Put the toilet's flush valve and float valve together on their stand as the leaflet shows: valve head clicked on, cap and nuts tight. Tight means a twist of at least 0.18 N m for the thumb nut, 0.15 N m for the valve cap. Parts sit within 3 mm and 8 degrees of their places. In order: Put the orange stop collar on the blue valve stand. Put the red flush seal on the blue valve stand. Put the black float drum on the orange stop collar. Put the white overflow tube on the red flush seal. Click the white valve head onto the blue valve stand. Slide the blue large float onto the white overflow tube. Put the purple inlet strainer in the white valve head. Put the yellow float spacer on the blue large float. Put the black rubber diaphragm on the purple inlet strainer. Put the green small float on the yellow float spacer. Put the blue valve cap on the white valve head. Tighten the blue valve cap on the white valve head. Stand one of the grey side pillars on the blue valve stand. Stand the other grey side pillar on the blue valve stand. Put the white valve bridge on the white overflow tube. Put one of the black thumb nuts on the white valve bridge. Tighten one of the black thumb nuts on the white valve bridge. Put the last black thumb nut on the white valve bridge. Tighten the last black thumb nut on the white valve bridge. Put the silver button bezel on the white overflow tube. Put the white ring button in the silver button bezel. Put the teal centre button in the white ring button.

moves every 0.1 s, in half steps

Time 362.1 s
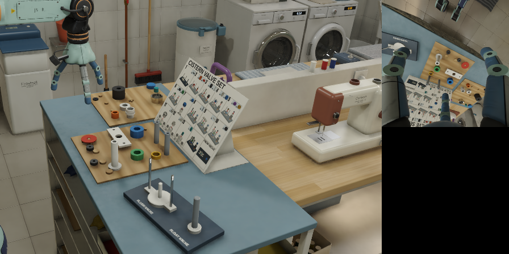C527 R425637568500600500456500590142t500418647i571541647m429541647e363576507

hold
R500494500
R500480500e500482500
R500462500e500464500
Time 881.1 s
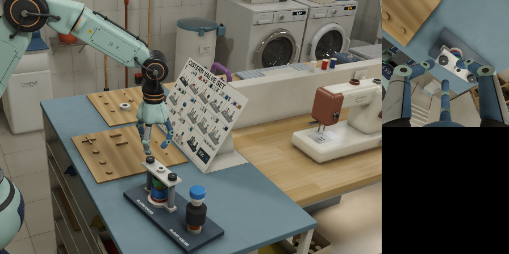C527 R481669546500600500572500431050t500467647i529517647m471516647e404569535

B499508500
B499510500
B499512500
B499513500
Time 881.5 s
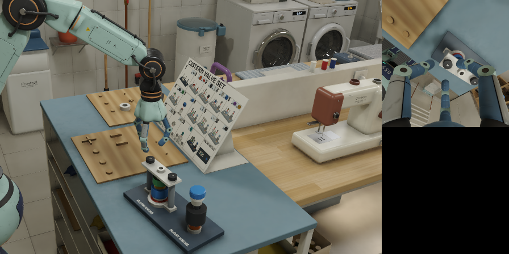C527 R480669549499600500572501431050t500467647i529517647m471516647e402569538

B499514500
B499516500
B499517500
B499519500
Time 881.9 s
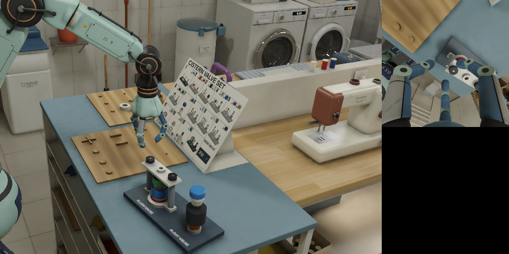C527 R476669556500600500572500431050t500467647i529517647m471516647e399569544

B499521500
B499522500
B498523500
B498524500
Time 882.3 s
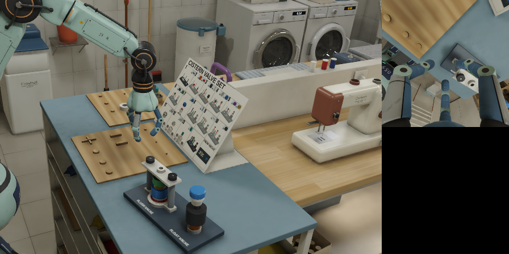C527 R472669563499600500572500431050t500467647i529517647m471516647e394569553

B498525500
B498527500
B498528500
B498529500
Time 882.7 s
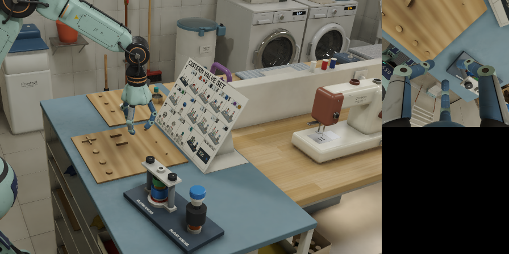C527 R466669575500600500572500431050t500467647i529517647m471516647e389569563

B498530500
B498532500
B498533500
B498533500
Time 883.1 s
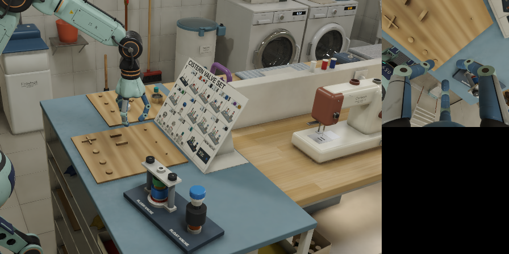C527 R460669588500600500572500431050t500467647i529517647m471516647e383569575

B498534500
B498535500
B497536500
B497537500
